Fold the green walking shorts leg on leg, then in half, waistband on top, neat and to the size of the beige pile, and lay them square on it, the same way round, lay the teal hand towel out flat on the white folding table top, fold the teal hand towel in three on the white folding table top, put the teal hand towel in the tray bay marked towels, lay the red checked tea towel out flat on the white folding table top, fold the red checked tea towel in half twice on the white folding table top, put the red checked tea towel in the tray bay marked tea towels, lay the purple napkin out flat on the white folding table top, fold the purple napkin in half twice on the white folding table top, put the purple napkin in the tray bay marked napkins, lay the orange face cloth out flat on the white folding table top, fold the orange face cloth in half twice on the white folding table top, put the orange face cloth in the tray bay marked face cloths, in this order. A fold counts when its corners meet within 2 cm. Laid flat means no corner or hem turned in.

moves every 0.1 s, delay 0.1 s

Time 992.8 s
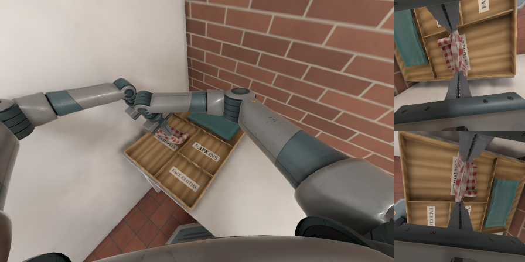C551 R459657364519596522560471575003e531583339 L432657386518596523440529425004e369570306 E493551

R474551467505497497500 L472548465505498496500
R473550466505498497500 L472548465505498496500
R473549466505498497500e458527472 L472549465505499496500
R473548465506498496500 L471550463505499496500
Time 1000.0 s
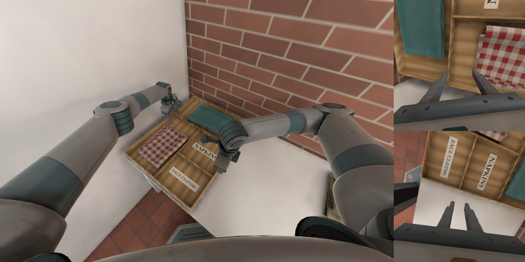C551 R526651317503600506545493589032e606587329 L460676421509597521464523409080e431585328 E493551

hold
hold
hold
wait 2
R498499499 L498498496
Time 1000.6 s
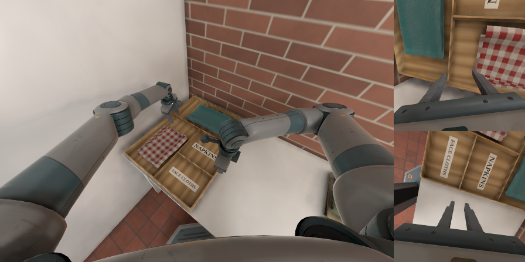C551 R526651317503600506545493589032e606586329 L459676421509597521464523409080e431585328 E493551

L497497495
hold
hold
hold
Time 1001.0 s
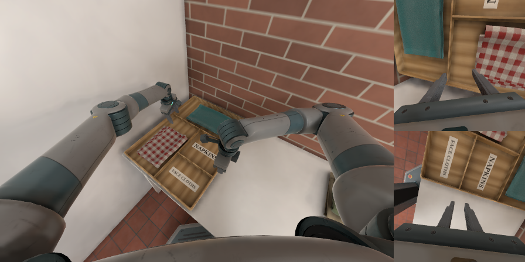C551 R525651317503600506545493589032e606587329 L459676421509597521464523410080e429584328 E493551

hold
L499499495499496499506
L498499493498492498500
L496499490496486497500
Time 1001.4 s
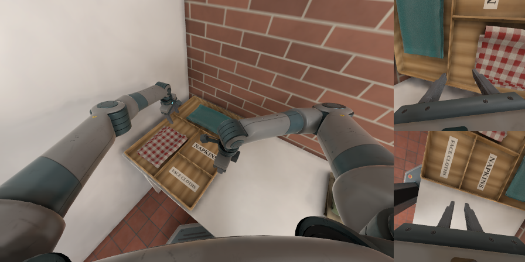C551 R525651317503600506545493589032e606587329 L459676420509597521467522408086e428584328 E493551

L495500489495481496504
L494500488494479496500
L495501488494478495504
L494502488494477495500
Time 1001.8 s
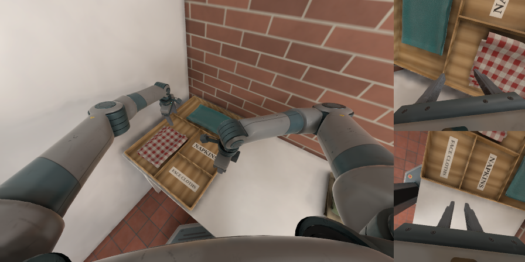C551 R525651317503600506545493589032e606587329 L457677418509598517488518402094e427585328 E493551

L494503488495477495503
L494504488495477496500
L493504488494477496504
L493504488494477496500
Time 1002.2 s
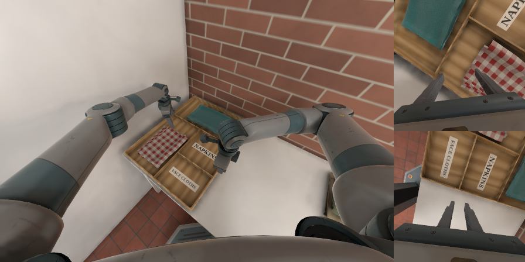C551 R525651317503600506545493589032e606587329 L456678415510599513514512402101e425586327 E493551

L493504488494477495500
L494504488495477496500
L494505489495477496504e498502499
L494506489495477496500
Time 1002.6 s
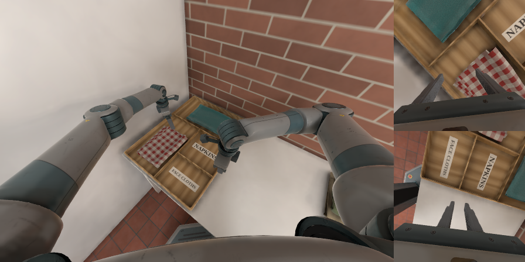C551 R525651317503600506545493589032e606587329 L454680412511599510535506407105e423587327 E493551

L493508490496477497500
R499499499 L493509490496477497500
L493512489495477497504
L493513490495477496500
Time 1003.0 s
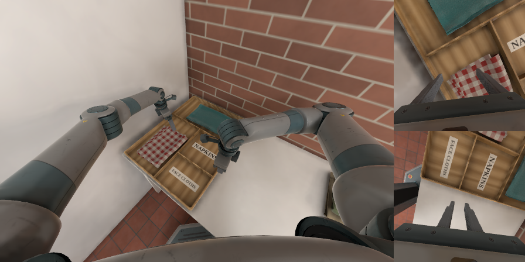C551 R525651317503600506545493589032e606586329 L452683409513599508560499420109e420588326 E493551

L494514490495477497500
L495512491496480497500
L496509493497484498500
L497505495
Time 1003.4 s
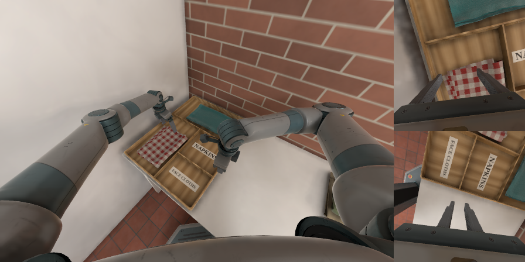C551 R525651317503600506545493589032e606586329 L451687407514599507575494434109e420590325 E493551

L498502496499495499504
L500500496
L500499497500499500500
L500499497500500500497
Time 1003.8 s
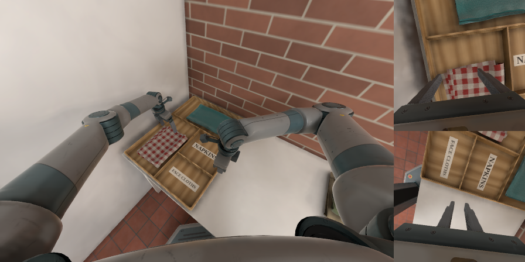C551 R525651317503600506545493589032e606586329 L450688407515599506579492439113e420592325 E493551

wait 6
L500498498
hold
hold
hold
L501501497
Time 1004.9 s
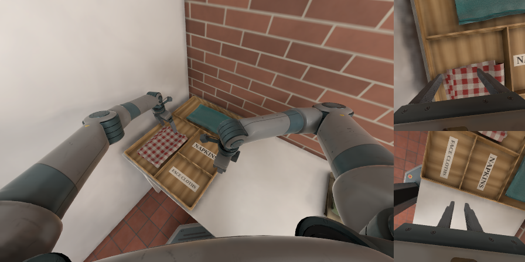C551 R525651317503600506545493589032e606586329 L450688407515599506579492439110e420592325 E493551

L503504496
L504507496
L504509496
L502509497
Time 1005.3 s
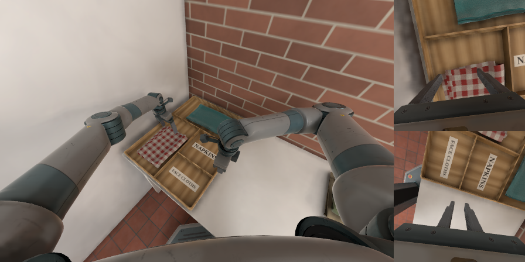C551 R525651317503600506545493589032e606586329 L451690407515599506579492439110e422592325 E493551

L502507497
L501504497
hold
hold
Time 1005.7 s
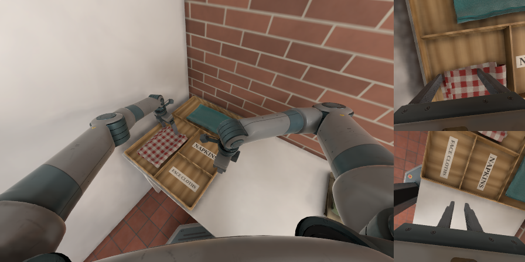C551 R525651317503600506545493589032e605586329 L452693407515599506579492439110e425594324 E493551

hold
L501500496500500500496
L502500496500500499491
L503500495
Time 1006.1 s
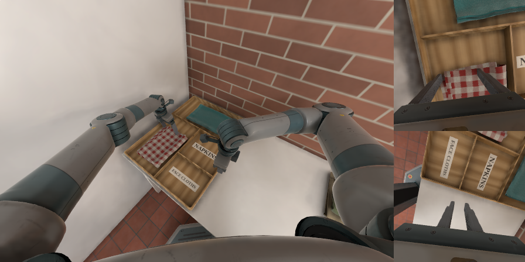C551 R525651317503600506545493589032e606586329 L452693407514599507579493439110e425594325 E493551

L503499494499500499487
L504500493
L503500493499500499495
L503499494
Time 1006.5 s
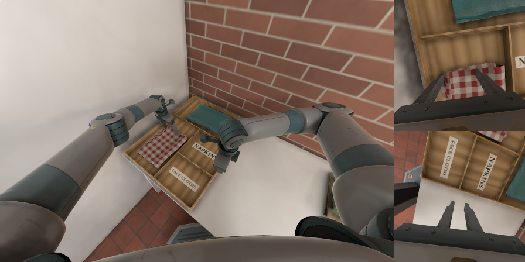C551 R525651317503600506545493589032e606586329 L453693406514599506579492439092e424594324 E493551

L503499494499500498495
L503500494
L504500494
hold
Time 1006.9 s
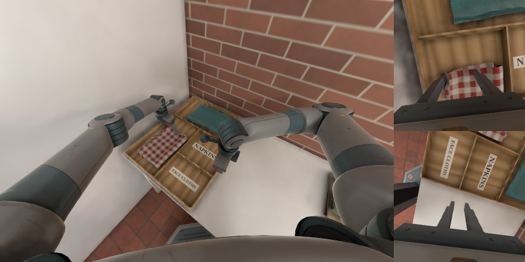C551 R525651317503600506545493589032e606586329 L454693405515599506579491439087e423594324 E493551

hold
hold
hold
L500495496500500500500
L500490496501500501500
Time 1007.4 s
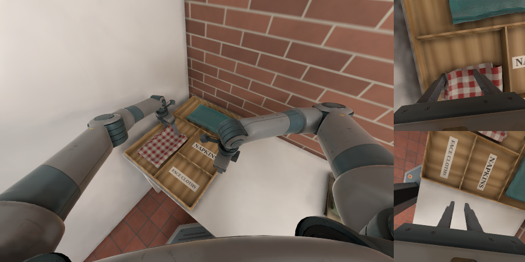C551 R525651317503600506545493589032e606586329 L454693405515599506579491439087e423594324 E493551

L499484497502499502500
L499480498503499503495e484486503
L502479501503499503500
L506480504503500503493
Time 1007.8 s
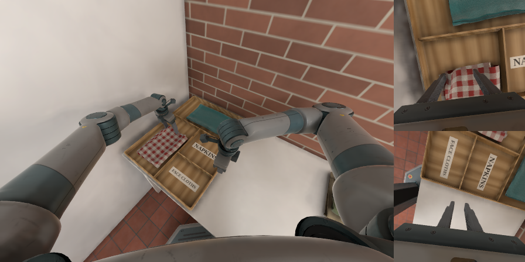C551 R525651317503600506545493589032e606586329 L455688405512599509580495440082e417591324 E493551

L510483506
L510486507501500502500
L508491504
hold
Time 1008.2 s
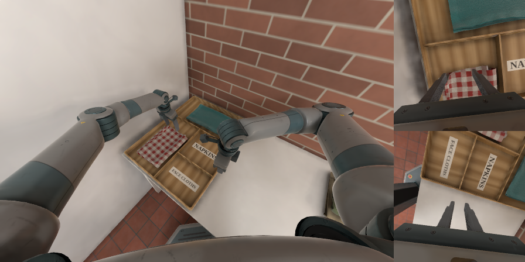C551 R525651317503600506545493589032e606586329 L457684407510599510580498440080e418588325 E493551

hold
hold
hold
hold
L493500498501500498500
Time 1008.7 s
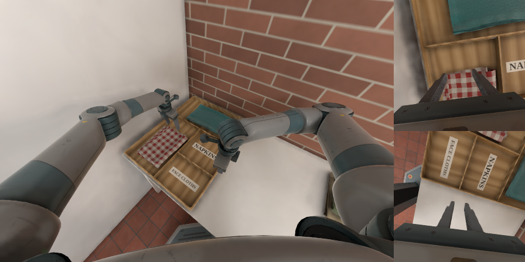C551 R525651317503600506545493589032e606586329 L458683407510599510580498440080e420588326 E493551

L486502497501500496500
L478506497502501494500
L475509497502501492500
L479513498502501491500
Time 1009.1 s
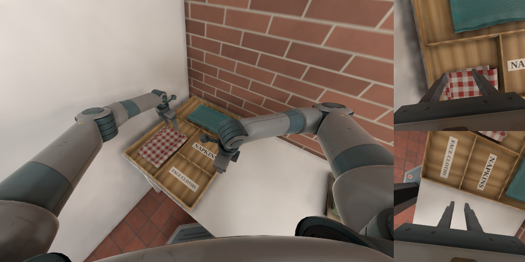C551 R525651317503600506545493589032e605586329 L454685407514598511579496439080e413590324 E493551

L485515499502501491500
L492517498
L496518498
L500513498
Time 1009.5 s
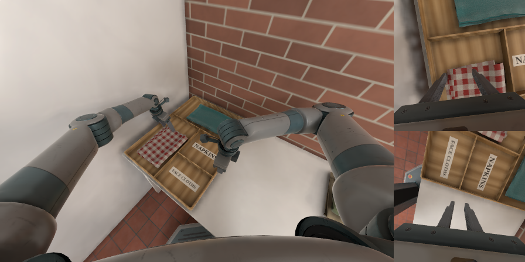C551 R525651317503600506545493589032e606586329 L449690407522597512578490438080e412594322 E493551

L501508498
L502503499501500500500
L505500500
L508500501
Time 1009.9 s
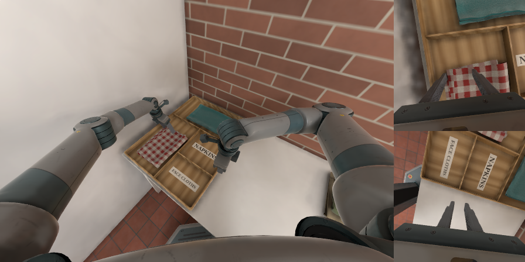C551 R525651317503600506545493589032e606586330 L449692407522597513578490438080e413596322 E493551

L510500502
L510500502
L510501502
hold
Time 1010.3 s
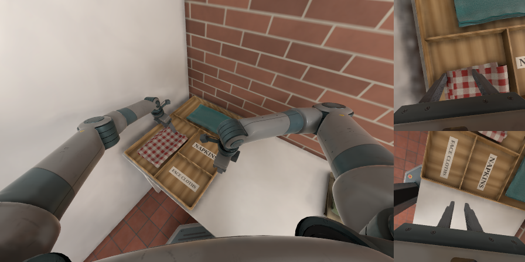C551 R525651317503600506545493589032e606586329 L452692409522597513578491438080e417596323 E493551

hold
hold
hold
hold
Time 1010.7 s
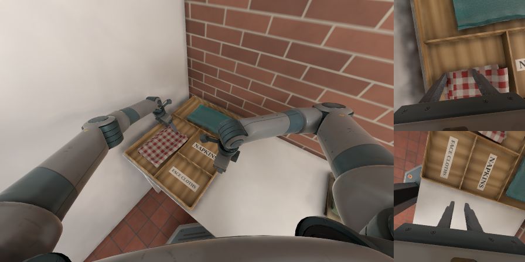C551 R525651318503600506545493589032e606586330 L453693409522597514578491438080e419596323 E493551

R496501505500496500506 L500494497499500500505
R492504511500491500514 L499487497499500501504
R486506521500485500500 L497479497499499502500
R482507528500481500508 L497473495500499503504e483482504
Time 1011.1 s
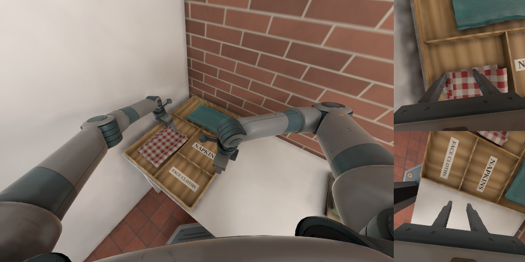C551 R524652319503600506540493591046e605586330 L453691409521597513578491439084e418595323 E493551

R479509532501478500500 L497473493499499503500
R477511534501477500505 L496475491499500503505
R475512537501477500500 L495480486498500503500
R474512540502477500506e479494512 L492483480498500503505
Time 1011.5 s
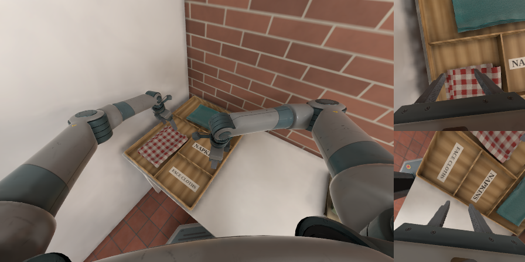C551 R518655329502600506518493598059e601585332 L452684407518598513579494439093e412590324 E493551

R472514542502477501500e477494512 L490486474497500503500
R470516544502477501506 L486488469497500503505
R468517547502477501500 L483488464497500503500
R467517549502477501506 L480489461498500503505
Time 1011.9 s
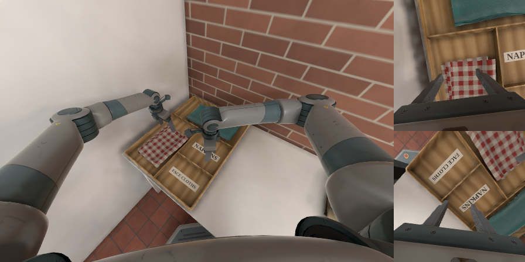C551 R508660345499600508490492599071e592583337 L448679398514599510579495440103e399585321 E493551

R466518549502477501500 L480491458498500503500e463490486
R465517549502477501505 L479494456497500503503e465491485
R465516548502477501500 L479496456497500503500e468492485
R466514546502477501500 L478498456496500503503
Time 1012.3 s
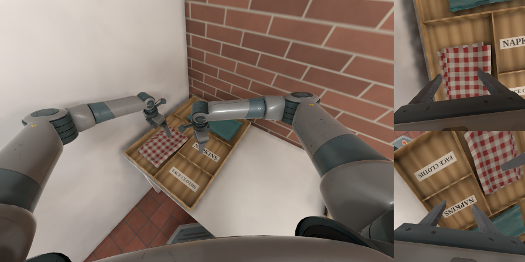C551 R497666360497600508466492594082e581583340 L442677386510599508580497440111e386582316 E493551

R465515545502477501500 L476502456496500504500
R465516544502477501505 L475506453496500504500
R465518542502477500500 L474510451497500504500
R466520541502477500500 L473513449497500504505
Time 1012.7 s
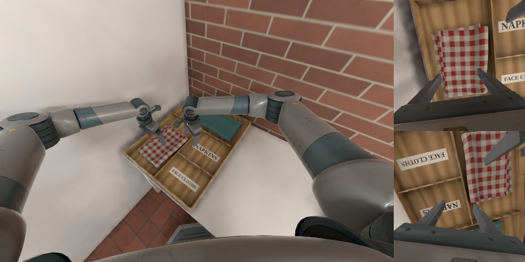C551 R487671373495600508446491584087e572584342 L436678374506600505580498440114e379581311 E493551

R465520540501477501500 L471516448497500504500e473502478
R464519539501478501503 L471519447496500504500
R467517534501481501500 L474519452496500504500
R473514527501485501500 L480517460
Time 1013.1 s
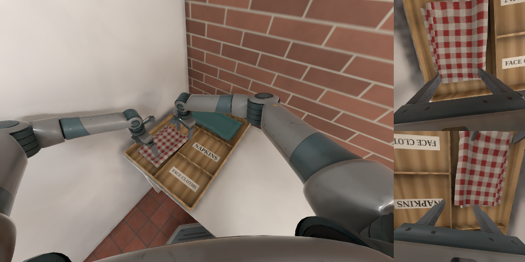C551 R476677386493600506427491568090e556586342 L427683358502600502580500440119e370581304 E493551

R483509516 L487511473
R492504508501495500500 L494505485499500501505
hold
L501499497500500501497
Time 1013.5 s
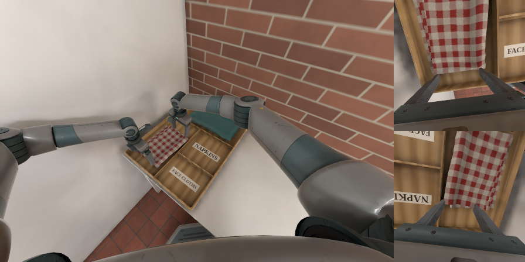C551 R471680392492600506420490560090e544588340 L422687350500600500580500440124e365583298 E493551

hold
L501499499500500500500
hold
hold
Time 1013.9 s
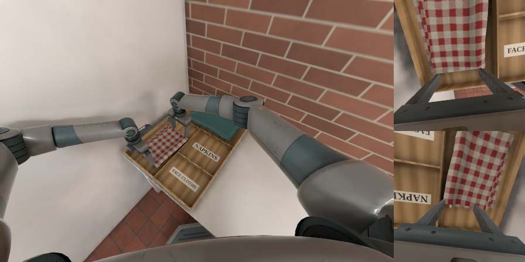C551 R471680392492600506420490559090e543588340 L422687350500600500580500440121e365583298 E493551

hold
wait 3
R503498499 L502499501
hold
hold
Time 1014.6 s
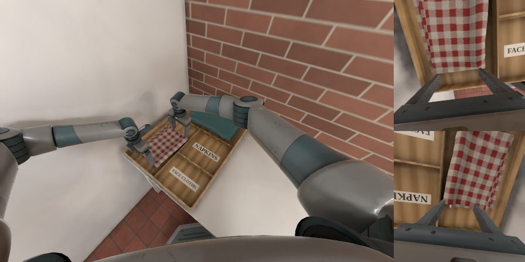C551 R471680392492600506420490559090e543588340 L422687350500600500580500440121e365583298 E493551

L502499500
hold
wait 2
R501495496 L500493500
R502491493 L499487500
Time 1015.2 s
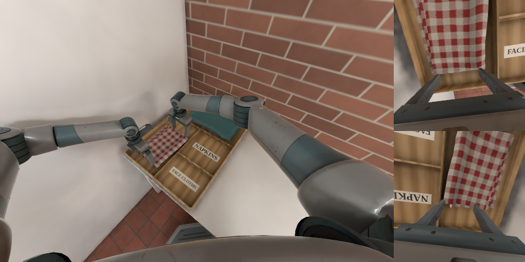C551 R471680392492600506420490560090e544588340 L423687350500600500580500440121e365583299 E493551

R502486491 L499482501
R502483491 L499480501
R502482493 L500482500
R502483495e505489504 L500485499
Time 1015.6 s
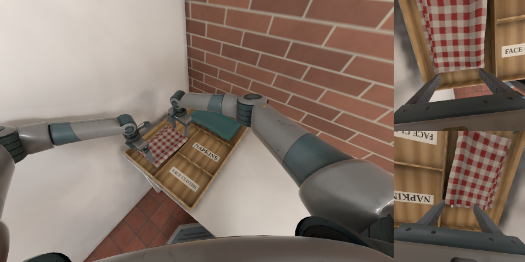C551 R471676390492599506420490560090e546587341 L422682351500600500580500440121e364581298 E493551

R502483496e504489504 L501490498
R502483497e503490503
R502483498e502491502
R502485497
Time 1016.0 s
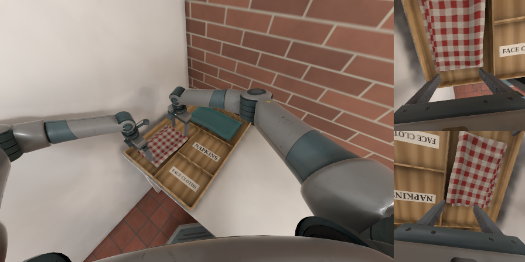C551 R471671389492599507420490559090e549583343 L422679351500600500580500440121e363579298 E493551

R503489498
R503492499
R505496501
R506498503
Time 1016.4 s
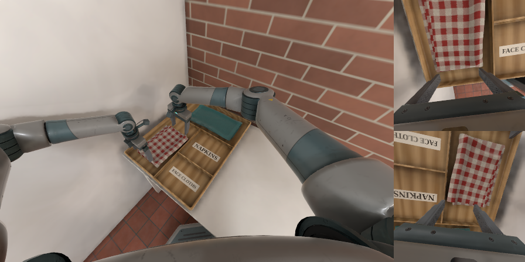C551 R472668389492600506420490560090e550581343 L422679351500600500580500440121e363579298 E493551

R509499504
R510499505
R510499504
R509499503
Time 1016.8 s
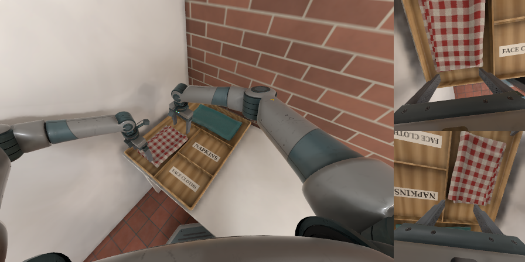C551 R474668390492600506420490560090e551581343 L422679351500600500580500440121e363579298 E493551

hold
hold
R502499500
hold
hold
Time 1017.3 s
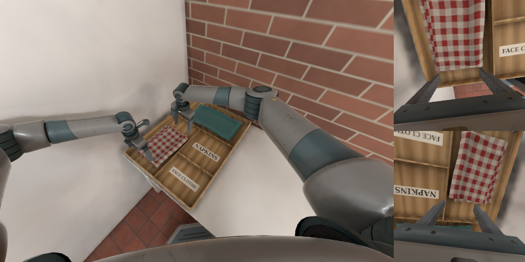C551 R476668391492600506420490559090e552581343 L422679351500600500580500440121e363579298 E493551

hold
R497508498 L502504500
R492517498 L503511500
R487528499500500501500 L504518501
R484533500 L505523501e512512507
